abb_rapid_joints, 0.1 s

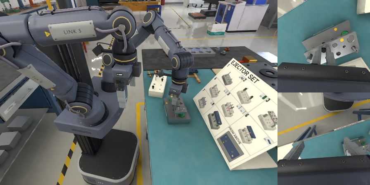R joints -18 -10 -1 103 -19 93 17, 302 -243 280, 0 0 -100, 0 100 0, 110. L joints -15 51 31 79 -41 74 40, 478 -42 95, 0 0 -100, 28 96 0, 12. Torso joints 480. Base. Camera 433 -616 589, -19 76 -62, 97 22 -2
T_ROB_R: MoveAbsJ [-17.9,-10.3,-0.9,103.0,-19.3,93.2,17.0], vmax, fine, tool0;
T_ROB_R: g_MoveTo 110.0;
T_ROB_L: MoveAbsJ [-15.1,50.7,30.7,79.2,-40.6,73.8,40.5], vmax, fine, tool0;
T_ROB_L: g_MoveTo 12.1;
Set_torso [479.8];
Set_base [0.0,0.0,0.0];

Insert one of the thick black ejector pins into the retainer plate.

T_ROB_L: MoveAbsJ [-15.1,50.8,30.7,79.1,-40.6,73.9,40.5], vmax, fine, tool0;
T_ROB_L: g_MoveTo 23.1;
